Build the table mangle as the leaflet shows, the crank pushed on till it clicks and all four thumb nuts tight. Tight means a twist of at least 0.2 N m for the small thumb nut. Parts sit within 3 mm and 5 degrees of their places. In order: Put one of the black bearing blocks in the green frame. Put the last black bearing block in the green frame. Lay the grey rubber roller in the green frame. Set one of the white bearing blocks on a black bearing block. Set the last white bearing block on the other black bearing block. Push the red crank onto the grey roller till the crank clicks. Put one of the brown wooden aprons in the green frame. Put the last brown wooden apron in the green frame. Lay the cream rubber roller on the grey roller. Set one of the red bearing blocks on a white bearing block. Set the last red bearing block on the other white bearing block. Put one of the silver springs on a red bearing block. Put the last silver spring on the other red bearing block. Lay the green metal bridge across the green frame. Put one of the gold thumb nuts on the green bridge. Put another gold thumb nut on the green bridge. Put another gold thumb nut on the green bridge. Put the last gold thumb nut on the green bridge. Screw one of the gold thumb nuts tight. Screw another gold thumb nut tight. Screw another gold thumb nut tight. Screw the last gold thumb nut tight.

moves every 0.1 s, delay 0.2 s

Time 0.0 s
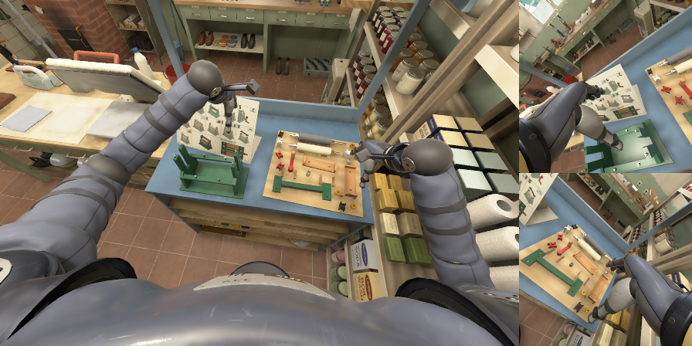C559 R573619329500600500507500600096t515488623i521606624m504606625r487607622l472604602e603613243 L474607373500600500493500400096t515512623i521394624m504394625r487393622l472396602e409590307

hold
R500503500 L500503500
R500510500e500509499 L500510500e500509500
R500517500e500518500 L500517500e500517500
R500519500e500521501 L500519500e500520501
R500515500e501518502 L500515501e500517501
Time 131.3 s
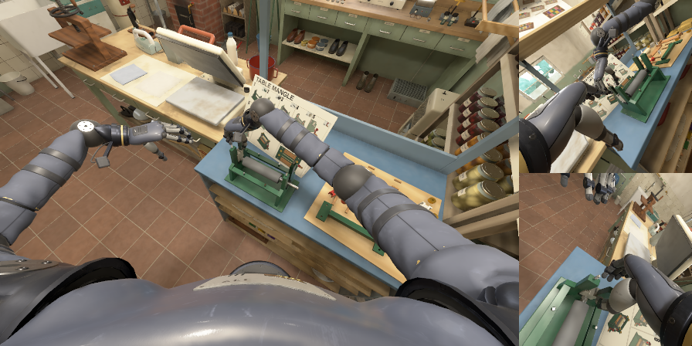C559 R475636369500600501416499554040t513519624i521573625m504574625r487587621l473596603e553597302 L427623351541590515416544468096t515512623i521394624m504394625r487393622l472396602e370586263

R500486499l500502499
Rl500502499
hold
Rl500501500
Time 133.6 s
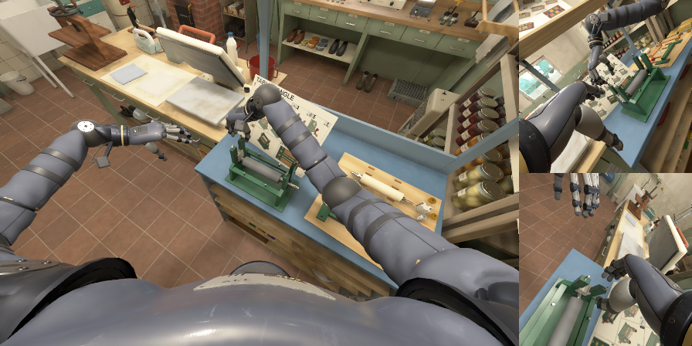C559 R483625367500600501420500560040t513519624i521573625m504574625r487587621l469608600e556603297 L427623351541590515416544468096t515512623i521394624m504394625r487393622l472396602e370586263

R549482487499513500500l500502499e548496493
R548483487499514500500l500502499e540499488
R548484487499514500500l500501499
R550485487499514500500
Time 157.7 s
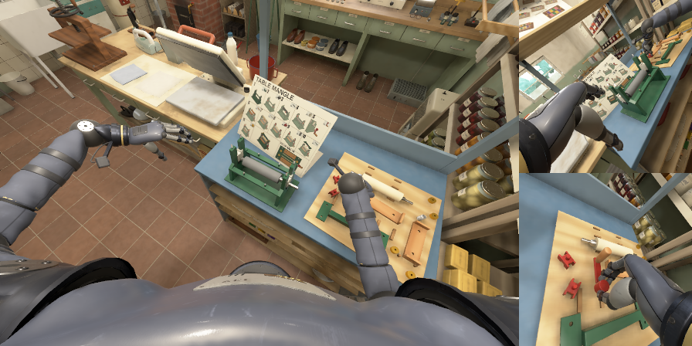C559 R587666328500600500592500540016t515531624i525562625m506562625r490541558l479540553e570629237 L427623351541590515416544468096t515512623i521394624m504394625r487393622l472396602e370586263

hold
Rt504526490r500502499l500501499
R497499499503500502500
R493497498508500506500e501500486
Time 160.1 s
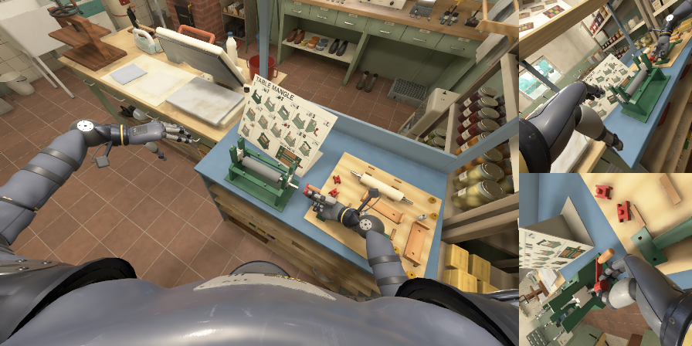C559 R542659326415501553523591535016t516531624i524563625m505561625r490543556l478542551e577624211 L427623351541590515416544468096t515512623i521394624m504394625r487393622l472396602e369586263

R499500500
Rt499525491
hold
R499500500501500498500
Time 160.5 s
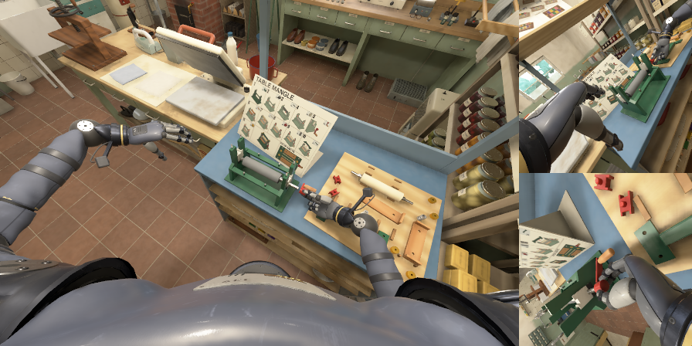C559 R541660327416501554523591535016t516531624i524563625m505561625r490543556l478542551e576624212 L427623351541590515416544468096t515512623i521394624m504394625r487393622l472396602e369586263

R498499501504501495500
R497498501506502493500
R497498501506503492500
R496499501504502494500
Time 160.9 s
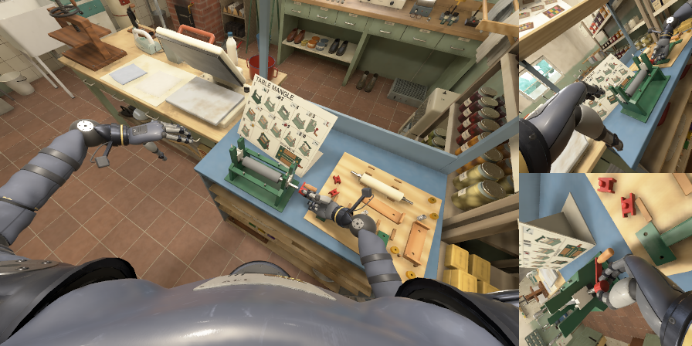C559 R540660327416503555529587539016t515531624i524562625m505561625r490543556l478542551e574624211 L427623351541590515416544468096t515512623i521394624m504394625r487393622l472396602e369586263

R495500502502501497500
R496500504
R496500504
R496500502
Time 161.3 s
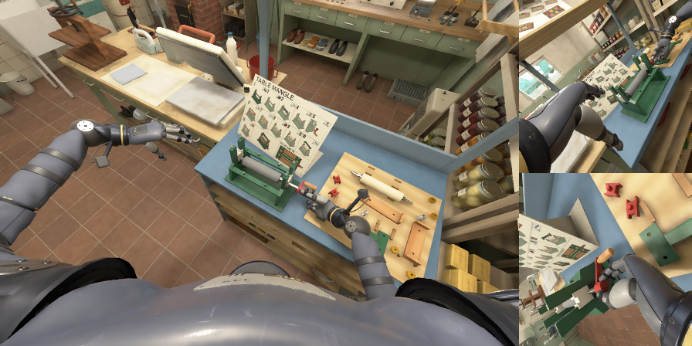C559 R539660329418506557535584542016t515531624i524562625m505561625r490543556l478542551e571625211 L427623351541590515416544468096t515512623i521394624m504394625r487393622l472396602e369586263

hold
hold
hold
hold
R498500502
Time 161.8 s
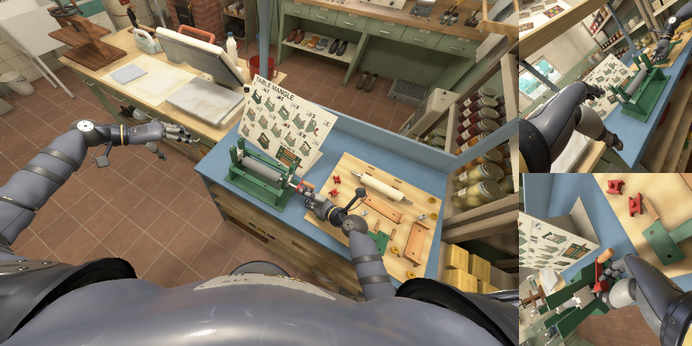C559 R537660329418506557535584542016t515531624i524562625m505561625r490543556l478542551e570626211 L427623351541590515416544468096t515512623i521394624m504394625r487393622l472396602e369586263

R495500503
R494499503
R494499503
R494500504e500501505
R494500504e504500505
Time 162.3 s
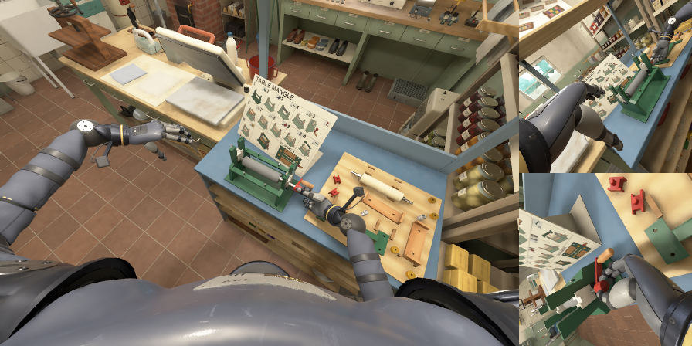C559 R536660330418506557535584542016t515531624i524562625m505561625r490543556l478542551e568626212 L427623351541590515416544468096t515512623i521394624m504394625r487393622l472396602e369586263

hold
hold
hold
Rt499525490
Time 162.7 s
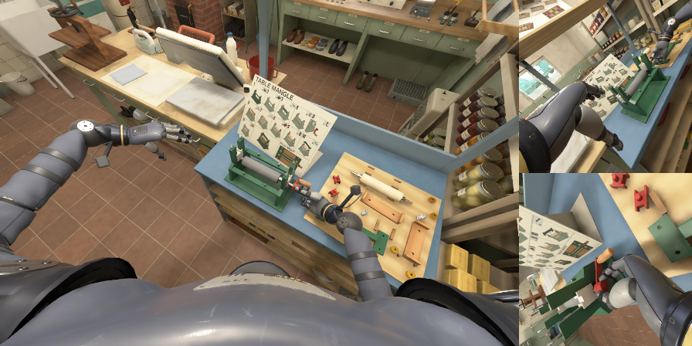C559 R534660331418506557535584542016t515531624i524562625m505561625r490543556l478542551e569626214 L427623351541590515416544468096t515512623i521394624m504394625r487393622l472396602e369586263

hold
R499500500
R501500499
R503500498
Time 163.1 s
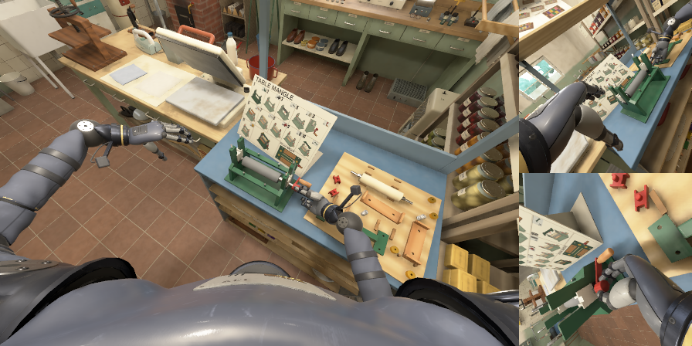C559 R534660331418506557535584542016t514531624i524562625m505562625r490543556l478542551e569626214 L427623351541590515416544468096t515512623i521394624m504394625r487393622l472396602e369586263

R505500497
R505500497
hold
hold
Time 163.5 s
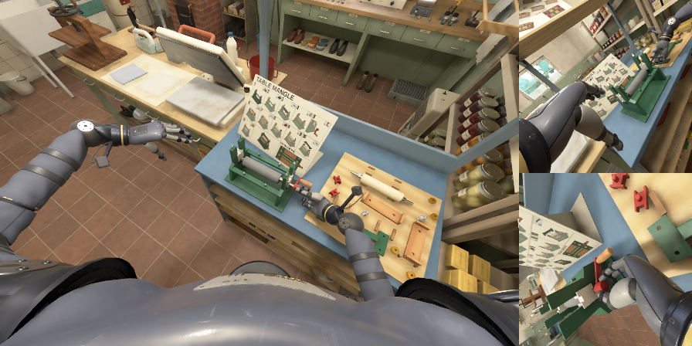C559 R535660330418506557535584542016t514531624i523562625m505562625r490543556l478542551e571626212 L427623351541590515416544468096t515512623i521394624m504394625r487393622l472396602e370586262

hold
R503501498t501519493i498488496m500490495
R504501497t500507498i499496499m500496499
Rt500499500i500501500m500501500
R505500497t500498500i500502500m500502500
R510500494t499497500i500503500m500503500
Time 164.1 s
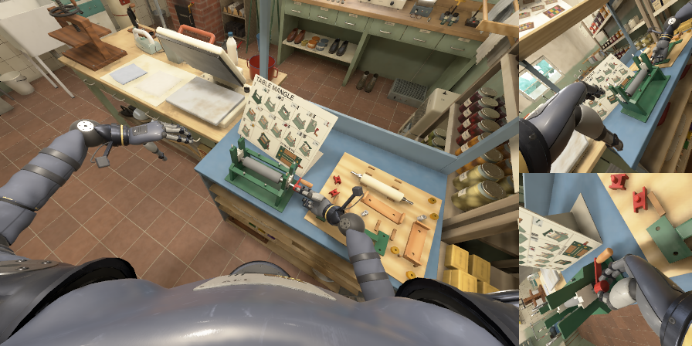C559 R536660330418506557535584542017t514530624i524563625m505562626r490543556l478542551e571626212 L427623351541590515416544468096t515512623i521394624m504394625r487393622l472396602e370586262

R517500490t500497500i500504500m500504500
R526500484499500500500t500490500i500511500m500511500r500498504l500498503
R534499482497501498500t501491500i500509500m501510500r500499504l500499504
R536496488491504492500r500498507l501498506
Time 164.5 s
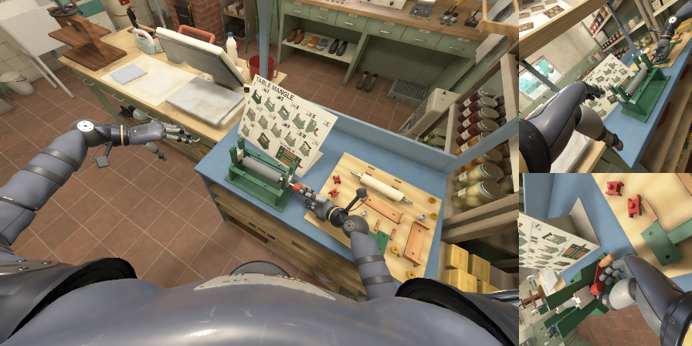C559 R541660327418506557535584542025t513527624i524567625m505567626r490543556l478542551e576623209 L427623351541590515416544468096t515512623i521394624m504394625r487393622l472396602e370586263

R536494496485508486500l501499503
R534493502482511483500r500500504l500500502
R532493505481512483500r500500502l500500502
R531494506481512482500r500500502
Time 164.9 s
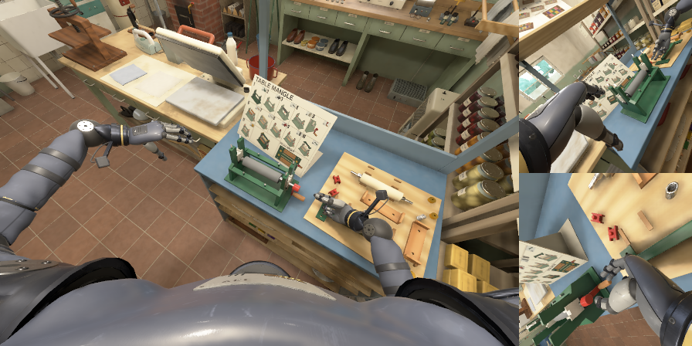C559 R557659323425528560550583524042t514519624i524575625m506576626r490541563l478540556e578622208 L427623351541590515416544468096t515512623i521394624m504394625r487393622l472396602e369586263

R531495507481512482500
R531496507481512482500r500500502l500500501
R530497507481512482500
R530498508480511482500
